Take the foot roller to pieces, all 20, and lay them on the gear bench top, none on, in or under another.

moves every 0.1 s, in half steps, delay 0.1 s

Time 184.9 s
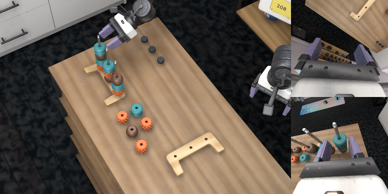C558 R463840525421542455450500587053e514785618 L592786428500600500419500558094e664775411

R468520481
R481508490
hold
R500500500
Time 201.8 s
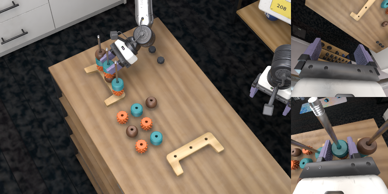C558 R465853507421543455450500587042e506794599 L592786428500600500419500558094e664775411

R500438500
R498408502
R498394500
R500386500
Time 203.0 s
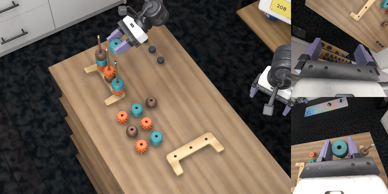C558 R476813497421542455450500587042e505784600 L592786428500600500419500558094e664775411

R569574442500498500500
R567578444
R563580445
R563582447
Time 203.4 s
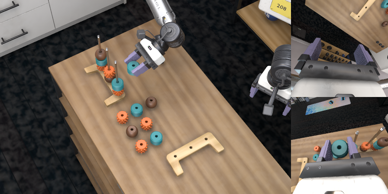C558 R491829485422542454450500586042e502791584 L592786428500600500419500558094e664775411

R563582447
R563582447e510548415
R561584447500498500500
R557586451
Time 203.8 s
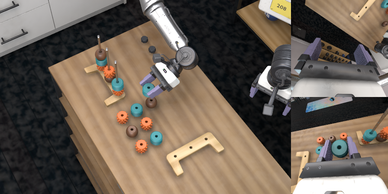C558 R503846473422542454450500586042e503802566 L592786428500600500419500558094e664775411

R550592458
R536596473
R522592484
R508570495
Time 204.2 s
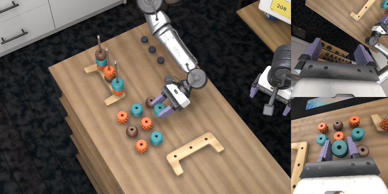C558 R513866465422542454449500586042e508814552 L592786428500600500419500558094e664775411

R502544498
R498520500
hold
hold
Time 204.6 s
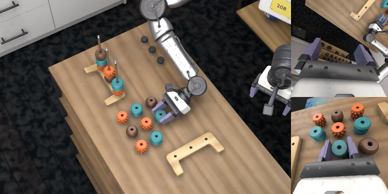C558 R513874465422542454449500586042e511820550 L592786428500600500419500558094e664775411

R500502502
R500502502500500500514
R500502502500500500511
hold
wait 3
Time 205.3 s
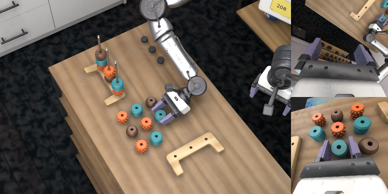C558 R513874465422542454449500586052e511820550 L592786428500600500419500558094e664775411

hold
hold
R508476503e492484499
R513450509
R513428517
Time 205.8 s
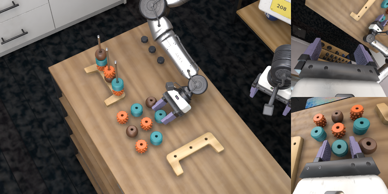C558 R514871466422542454449500586053e511819550 L592786428500600500419500558094e664775411

R505424531
R483436551
R460458571
R445470581
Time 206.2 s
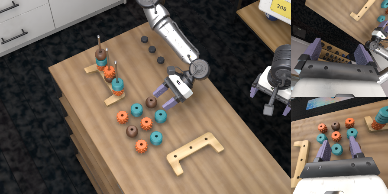C558 R513857474422542454449500586053e506811557 L592786427500600500419500558094e664775411

R440474585
R440476585500502500500e493456602
R442476583e499454600
R442474583e507454601
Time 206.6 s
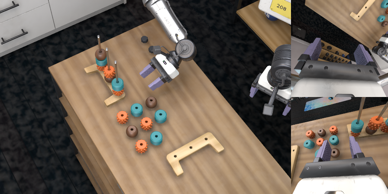C558 R501851492422542454450500586053e503803578 L592786428500600500419500558094e664775411

R440476585e515456602
R440476585
R442476583500502500500
R442474583
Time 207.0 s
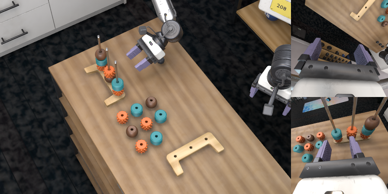C558 R489846509422542454450500586053e506793600 L592786428500600500419500558094e664775411

R440476583
R437480575
R437488559
R447500531
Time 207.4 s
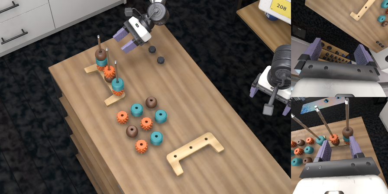C558 R476841526421542455450500587053e514785618 L592786428500600500419500558094e664775411

R459508508
R476508496
hold
R498500500
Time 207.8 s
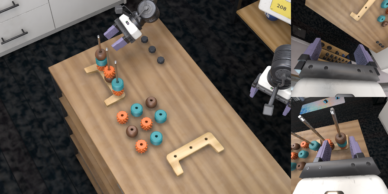C558 R469842528421542455450500587053e515784620 L592786428500600500419500558094e664775411

R498500500
hold
hold
hold
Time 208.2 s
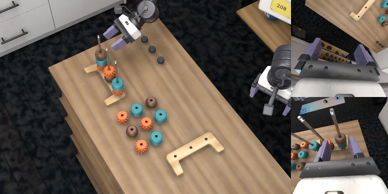C558 R468842528421542455450500587053e515784620 L592786428500600500419500558094e664775411

R489518493
R473534484
R462542477
R456538474
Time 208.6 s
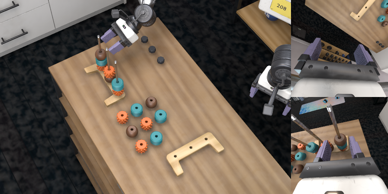C558 R465847525421542455450500587053e513786617 L592786428500600500419500558094e664775411

R460528476
R468518481
R481508490
hold
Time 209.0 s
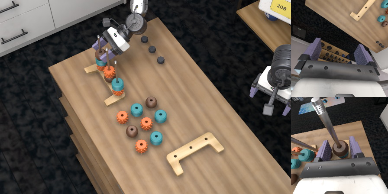C558 R457852521421542455450500587053e510790610 L592786428500600500419500558094e664775411

R500500500
R502500500500500500475
hold
R500500500
hold
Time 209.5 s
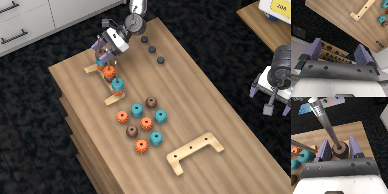C558 R457853521421542455450500587048e509790609 L592786428500600500419500558094e664775411

hold
hold
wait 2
R500474500
R500444500
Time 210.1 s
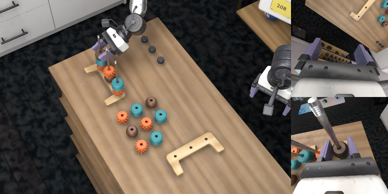C558 R457853521421542455450500587041e509790609 L592786428500600500419500558094e664775411

R500414500
R500398500
R500390500
R500390500
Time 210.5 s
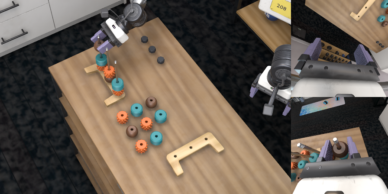C558 R457837521421542455451500587041e512785614 L592786428500600500419500558094e664775411

R500392498
R502400496
R517430485
R535466473
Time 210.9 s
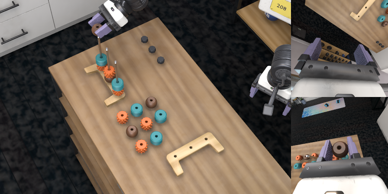C558 R457814521421542455450500587041e514782619 L592786428500600500419500558094e664775411

R556508455
R569538444
R576552440e471516443
R576552440e470516435
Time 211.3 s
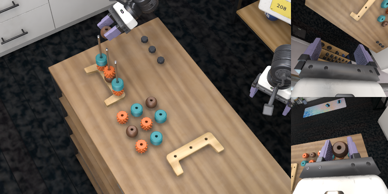C558 R467814512421542455450500587041e511783614 L592786428500600500419500558094e664775411

R574552438
R574552438
R574552436502498500500
R570554434
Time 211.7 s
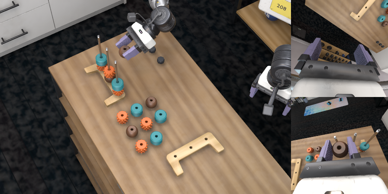C558 R483824500421542455450500587041e505788599 L592786428500600500419500558094e664775411

R566554432e485536400
R564554429
R563552425
R559552423
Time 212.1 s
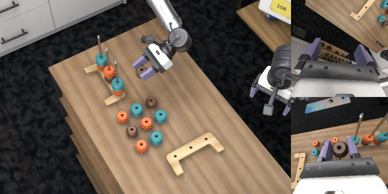C558 R497836485421542455450499586041e502796578 L592786428500600500419500558094e664775411

R557552421
R555552421500498500500
R555552421
R553552422e532538408
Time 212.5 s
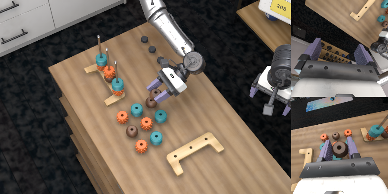C558 R509847469422542455450499586041e505806557 L592786428500600500419500558094e664775411

R550562428e538540415
R544570438e540544429
R532582457e538548451
R518582477e531542473
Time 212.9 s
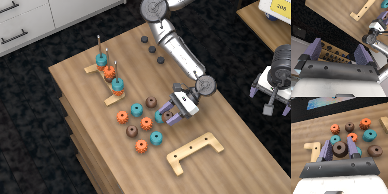C558 R520860453422542454449499586041e512815539 L592786428500600500419500558094e664775411

R505566492
R500542500
hold
R500504500
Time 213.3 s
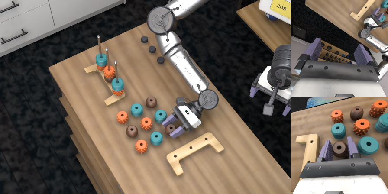C558 R522873450422542454449499586041e518822535 L592786428500600500419500558094e664775411

hold
hold
R500502500500500500514
R500502500500500500511
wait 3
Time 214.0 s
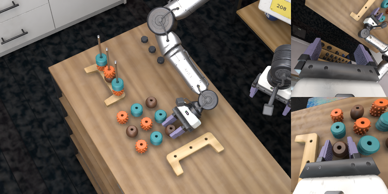C558 R522874450422542454449499586047e518822535 L592786428500600500419500558094e664775411

hold
hold
hold
R508474505
R513446511
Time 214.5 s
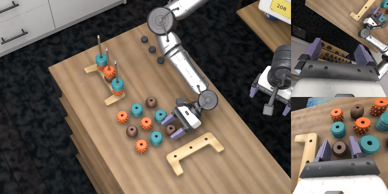C558 R522874450422542454449499586052e518822535 L592786428500600500419500558094e664775411

R510426521
R501424534
R477444558
R451464576
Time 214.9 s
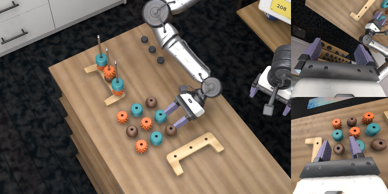C558 R524859456422542454449500586052e513817538 L592786428500600500419500558094e664775411

R434478589500502500500e461462597
R432482590e467460601
R432482588e475462604
R434482589e480460609
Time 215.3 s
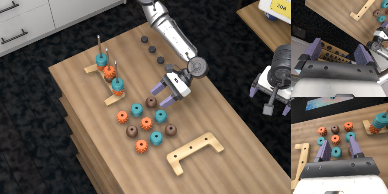C558 R510854474422542454450500586052e506809557 L592786428500600500419500558094e664775411

R434482589500502500500
R434482587
R433486578
R432492566
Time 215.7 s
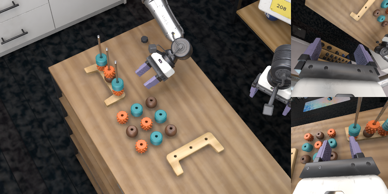C558 R497850492421542455450500587052e503801580 L592786428500600500419500558094e664775411

R441502537
R455510510500502500500
R474510496
R488504497
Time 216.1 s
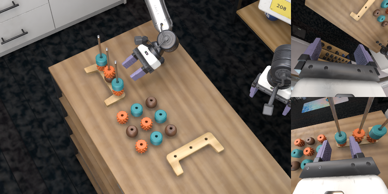C558 R485851499421542456451500587052e504797592 L592786428500600500419500558094e664775411

hold
hold
hold
hold
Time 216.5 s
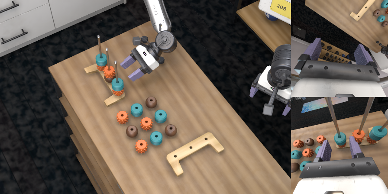C558 R485851499421542456451500587052e504797591 L592786428500600500419500558094e664775411

R500502500
hold
hold
hold
R489516493
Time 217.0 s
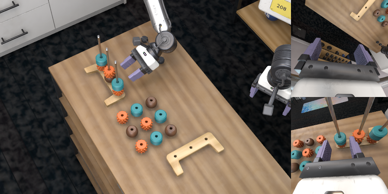C558 R485851499421542456451500587052e504797591 L592786428500600500419500558094e664775411

R475534486
R462542479
R456538476
R460526476
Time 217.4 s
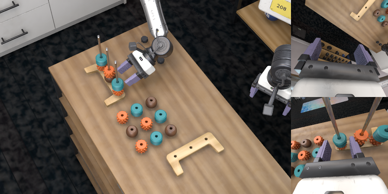C558 R480857496421542456451500587052e504799588 L592786428500600500419500558094e664775411

R468516481
R483508488e497498486
R494504497
hold
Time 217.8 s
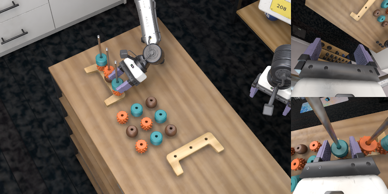C558 R473861492421542456451500587052e504801584 L592786428500600500419500558094e664775411

R500500500500500500475
hold
hold
hold
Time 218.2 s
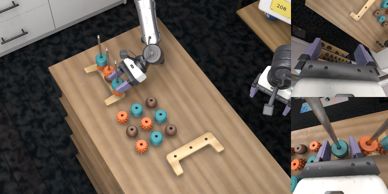C558 R473861492421542456451500587046e503801583 L592786428500600500419500558094e664775411

hold
hold
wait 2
R500474500
R500442500
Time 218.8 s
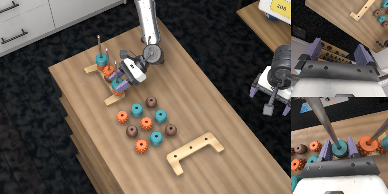C558 R473861492421542456451500587042e503801583 L592786428500600500419500558094e664775411

R500414502
R500398500
R500390500
R500388500
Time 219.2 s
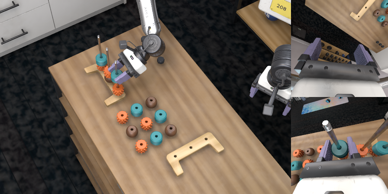C558 R473845492421542456451500587042e503795588 L592786428500600500419500558094e664775411

R500390500
R500392500e500460518
R504406498
R510426499
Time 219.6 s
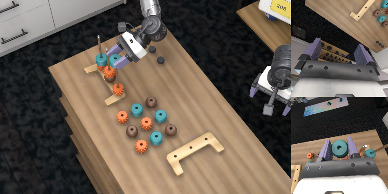C558 R473822492421542456451500587042e503787593 L592786428500600500419500558094e664775411

R528474496
R547520494500498500500
R563558493
R571576492
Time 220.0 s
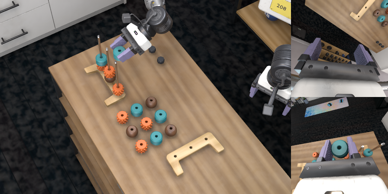C558 R479815492421542455450500587042e503785592 L592786428500600500419500558094e664775411

R573584492
R573584492500498500500
R573582492e498540454
R573584492e498542450
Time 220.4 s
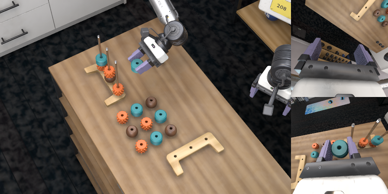C558 R494831490422542454450500586042e502792585 L592786428500600500419500558094e664775411

R571582492e503548444
R571584492
R565590494
R555592495500498500500
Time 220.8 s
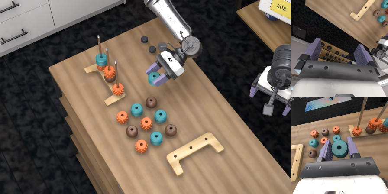C558 R509849489422542454449500586042e503802574 L592786428500600500419500558094e664775411

R536594497
R520588498
R508566499
R502540500e507514489
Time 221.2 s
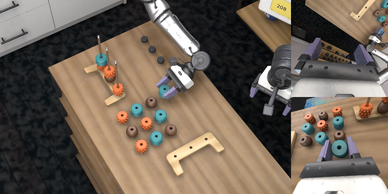C558 R517868488422542454449500586042e507815567 L592786428500600500419500558094e664775411

R500518500
hold
hold
hold
